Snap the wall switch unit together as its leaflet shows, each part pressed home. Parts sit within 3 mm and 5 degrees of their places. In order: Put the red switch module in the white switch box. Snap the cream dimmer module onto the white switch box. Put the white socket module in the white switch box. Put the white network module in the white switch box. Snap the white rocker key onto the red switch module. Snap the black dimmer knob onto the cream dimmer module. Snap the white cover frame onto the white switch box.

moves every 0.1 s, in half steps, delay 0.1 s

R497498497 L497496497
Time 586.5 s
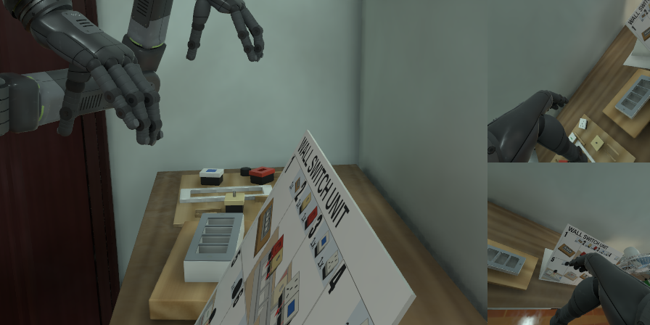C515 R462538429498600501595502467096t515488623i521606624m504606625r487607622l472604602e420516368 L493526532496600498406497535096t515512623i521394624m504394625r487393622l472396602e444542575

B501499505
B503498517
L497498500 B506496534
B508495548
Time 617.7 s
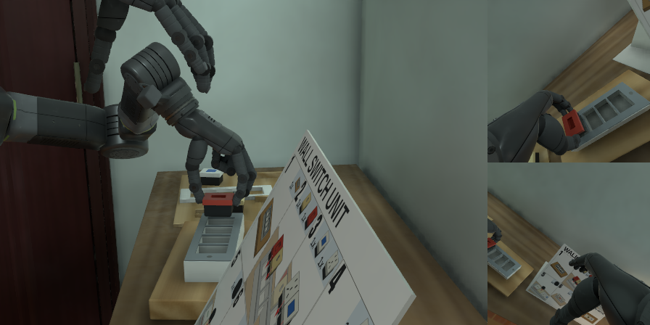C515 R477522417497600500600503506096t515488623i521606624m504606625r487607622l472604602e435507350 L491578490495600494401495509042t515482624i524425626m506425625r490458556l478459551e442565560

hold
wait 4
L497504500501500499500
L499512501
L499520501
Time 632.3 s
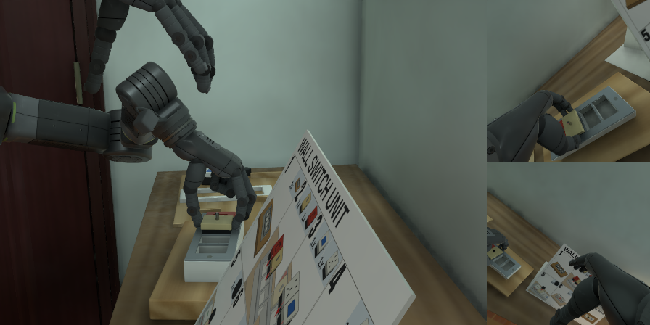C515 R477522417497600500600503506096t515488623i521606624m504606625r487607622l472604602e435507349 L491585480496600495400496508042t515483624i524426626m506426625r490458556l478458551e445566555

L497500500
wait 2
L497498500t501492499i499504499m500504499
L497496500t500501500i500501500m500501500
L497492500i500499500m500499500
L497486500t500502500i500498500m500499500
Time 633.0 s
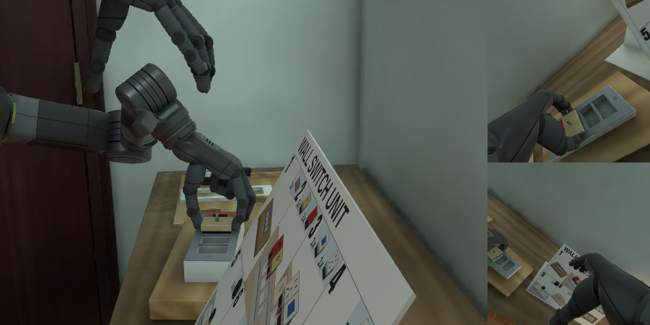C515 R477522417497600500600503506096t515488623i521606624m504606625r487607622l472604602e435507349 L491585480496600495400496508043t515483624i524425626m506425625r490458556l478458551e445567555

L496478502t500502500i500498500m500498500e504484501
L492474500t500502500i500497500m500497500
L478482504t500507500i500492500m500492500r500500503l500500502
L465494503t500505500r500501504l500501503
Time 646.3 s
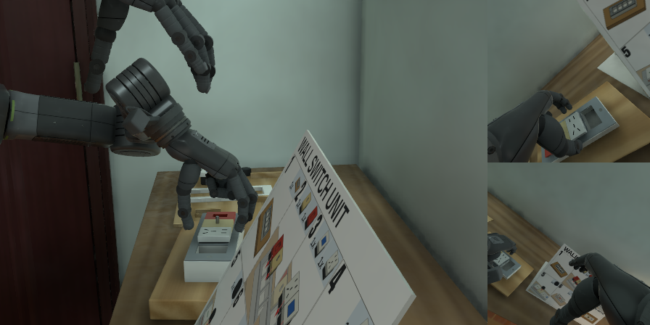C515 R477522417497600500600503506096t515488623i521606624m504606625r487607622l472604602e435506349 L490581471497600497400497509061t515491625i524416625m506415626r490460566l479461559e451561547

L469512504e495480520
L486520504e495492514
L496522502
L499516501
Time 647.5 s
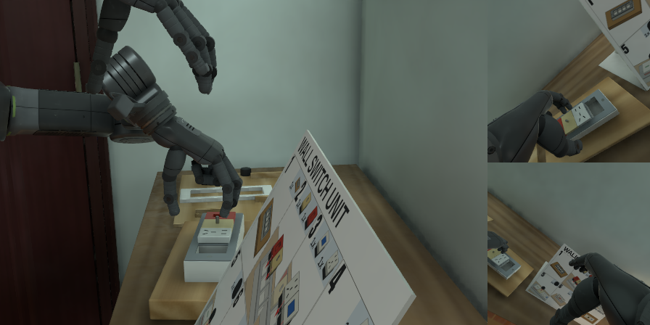C515 R477523417497600500600503506096t515488623i521606624m504606625r487607622l472604602e435507349 L484577478496600497400497509061t515491625i524415625m506415625r490460566l479461559e448556555

L496496615500504500500e418494596
L494500614500504500500
L494500611500504500500
R499500499 L496504612500504500500
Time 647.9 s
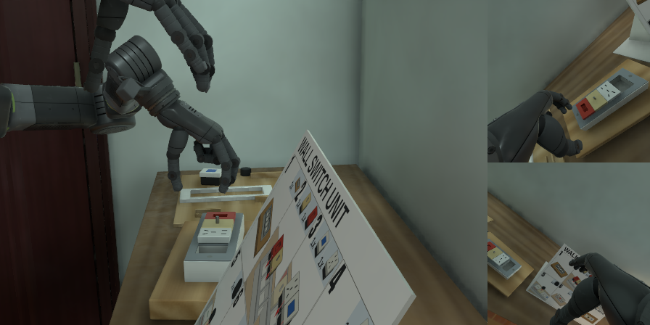C515 R477522417497600500600503506096t515488623i521606624m504606625r487607622l472604602e435506349 L484575502496600497401497512061t515491625i524415625m506415625r490460566l479461559e431555575

L496506612500504500500
L498506612
L503504610500504500500
L503504607
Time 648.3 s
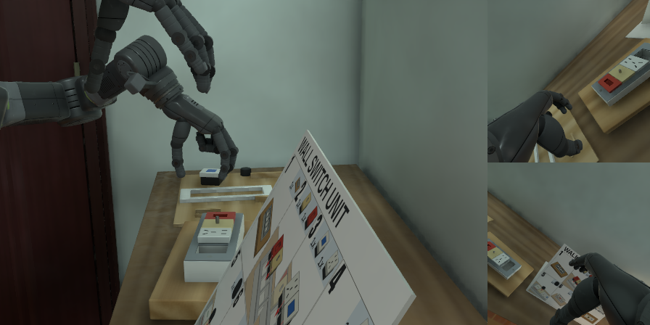C515 R477522417497600500600503506096t515488623i521606624m504606625r487607622l472604602e435507349 L483577526496600497401497515061t515491625i524415625m506415625r490460566l479461559e410553588

L503504610500504500500
L500504610
L497502611500504500500
L496500612
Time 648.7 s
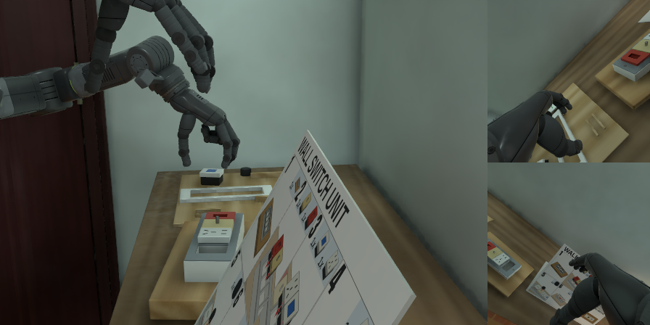C515 R477522418497600500600503506096t515488623i521606624m504606625r487607622l472604602e435507349 L483578549496600497402497517061t515491625i524415625m506415625r490460566l479461559e394548594

L497500611501504499500
L498504609
L498508606501504499500
L499512594
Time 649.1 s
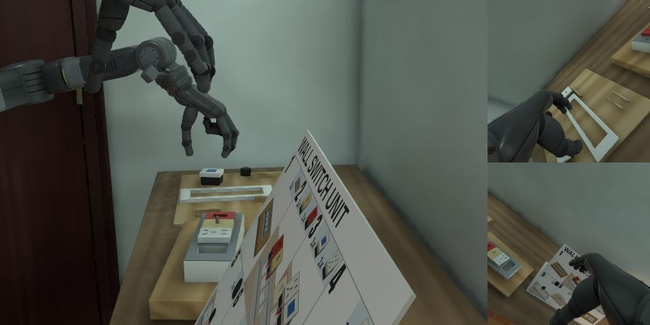C515 R477522418497600500600503506096t515488623i521606624m504606625r487607622l472604602e435507349 L483579572496600497402497520061t515491625i524415625m506415625r490460566l479461559e385544595

L500518578500502500500
L500520554
L499520531
L499516513
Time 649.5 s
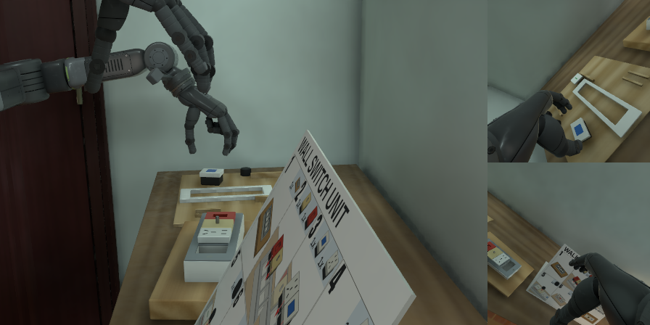C515 R477522418497600500600503506096t515488623i521606624m504606625r487607622l472604602e435507349 L483583590496600497402497522061t515491625i524415625m506415625r490460566l479461559e383544595

L500508503
L500502497
L497500497
L497498497
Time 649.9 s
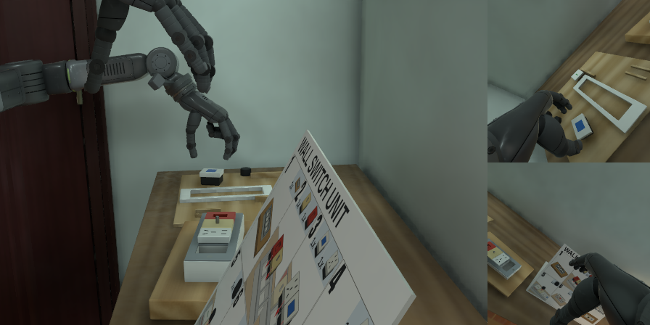C515 R477522418497600500600503506096t515488623i521606624m504606625r487607622l472604602e435507349 L483586591496600497402497522061t515491625i524415625m506415625r490460566l479461559e384544595

hold
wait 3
L498496496
hold
L498496496
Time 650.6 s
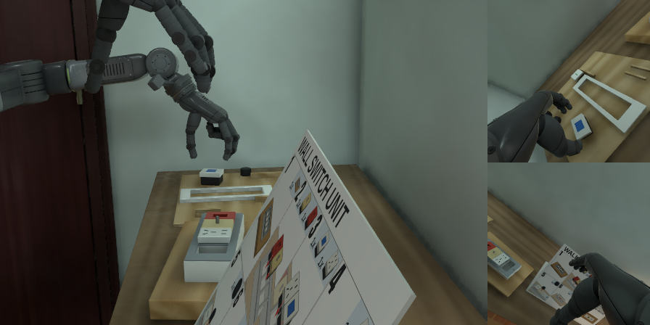C515 R477522418497600500600503506096t515488623i521606624m504606625r487607622l472604602e435507349 L483586591496600497402497522061t515491625i524415625m506415625r490460566l479461559e383544595

hold
hold
hold
L500518497500502500500
L501536496
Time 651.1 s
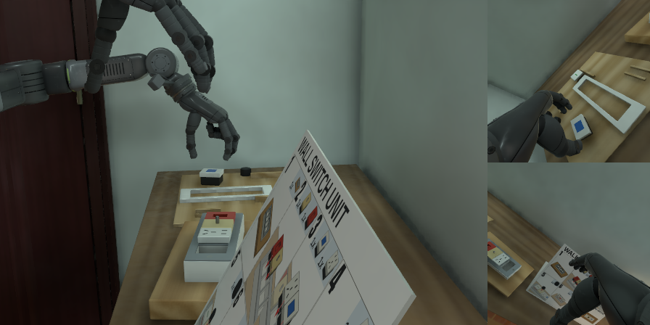C515 R477522418497600500600503506096t515488623i521606624m504606625r487607622l472604602e435507349 L483586591496600497402497522061t515491625i524415625m506415625r490460566l479461559e383544595

L500542497
L501530499
L500520500
L499512499
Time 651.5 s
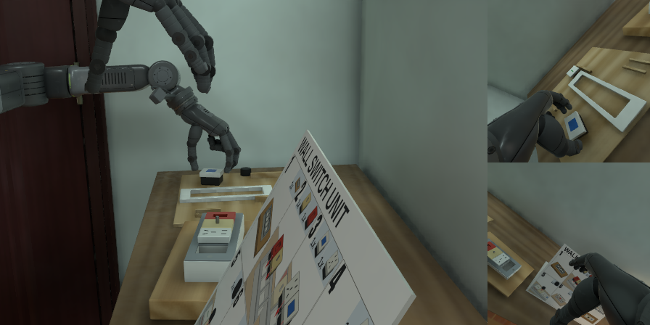C515 R477522418497600500600503506096t515488623i521606624m504606625r487607622l472604602e435507349 L484594591496600497403497522061t515491625i524415625m506415625r490460566l479461559e384545595

hold
L499500499
hold
hold
hold
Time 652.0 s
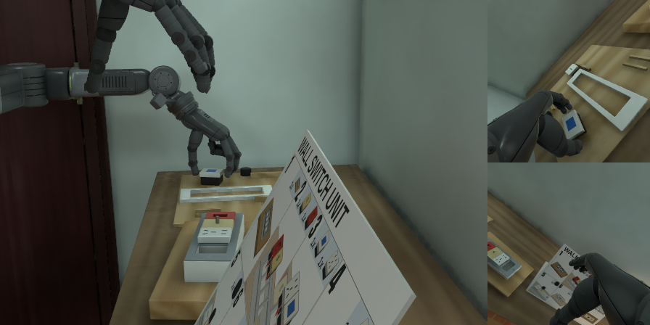C515 R477522418497600500600503506096t515488623i521606624m504606625r487607622l472604602e435507349 L484596591496600497403497523061t515491625i524415625m506415625r490460566l479461559e384545595

Lt500495500i500506500m500506500
Lt500490500i500512500m500511500
Lt500489500i500512500m500512500
Lt500490500i500505500m500505500
Lt500500499i499500500
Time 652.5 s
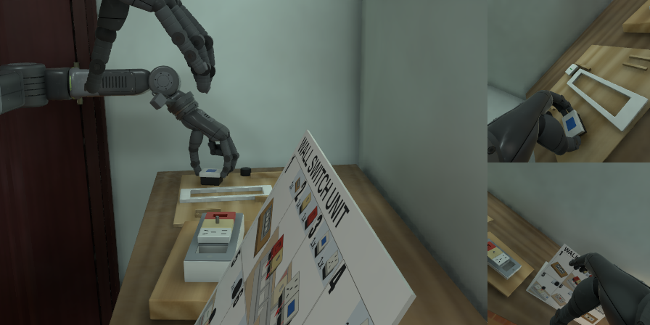C515 R477522418497600500600503506096t515488623i521606624m504606625r487607622l472604602e435507349 L484596591496600497403497523044t515484625i524425625m506425626r490460566l479461559e384545595

Lt501495499i499503500m500503499r500500499
Lt501489498i499506499m500506498r500500497l501500497
Lt501486498i500507499m500507498
L497488497t501486498r500500497
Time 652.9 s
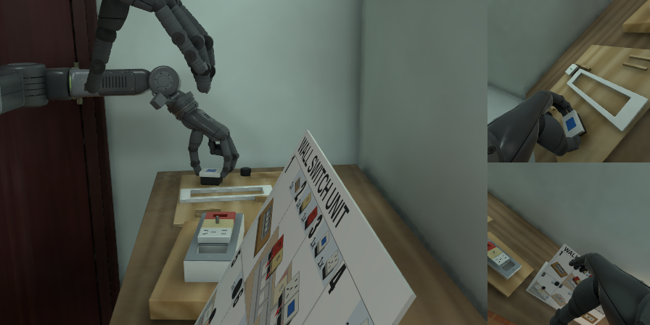C515 R477522418497600500600503506096t515488623i521606624m504606625r487607622l472604602e435507349 L484596591496600497403497523043t515484624i523426625m506426625r490460564l479461558e384545595

L497474497t501485498i499508499m500508498r500500497l501499497
L499454499
L499434499r500500497
L500436500r500499497l500500498
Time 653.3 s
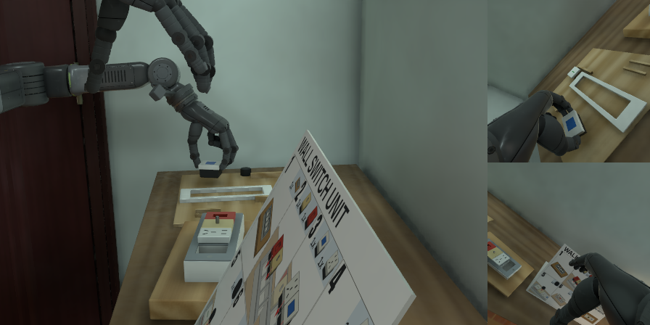C515 R477522418497600500600503506096t515488623i521606624m504606625r487607622l472604602e435507349 L484590591496600497403497523042t515483624i523426626m507426625r490460561l480460554e384545595

L497464500
hold
Lr500499498l500499499
hold
L498496493
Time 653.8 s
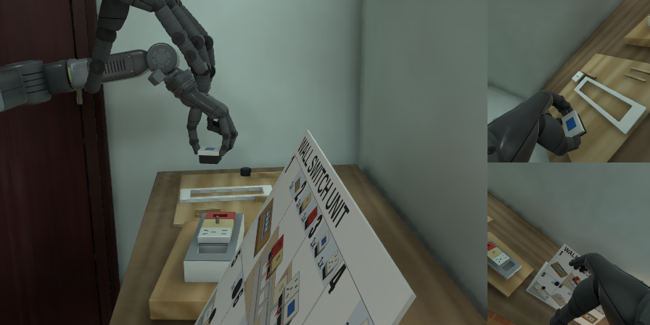C515 R477522418497600500600503506096t515488623i521606624m504606625r487607622l472604602e435507349 L483583591496600497403497523042t515484624i523426626m507426625r490459558l479460553e384544595

L500486473r499499499l500499499
L502476450
L505474420500498500500
L505480402500496500500
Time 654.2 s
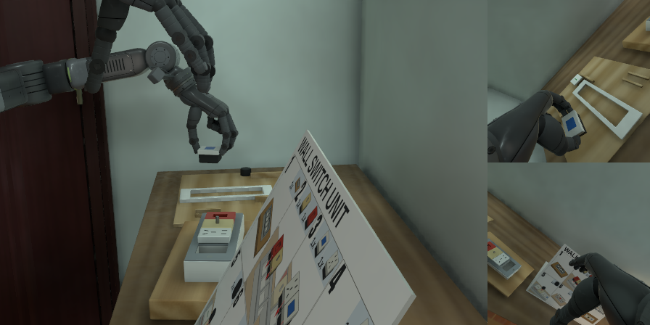C515 R477522418497600500600503506096t515488623i521606624m504606625r487607622l472604602e435507349 L484581586496600497403497522042t515484624i523426626m507426625r490458556l478459551e385544595

L502486391
L500486390500496500500e527506497
L500486390
L500486390499496499500
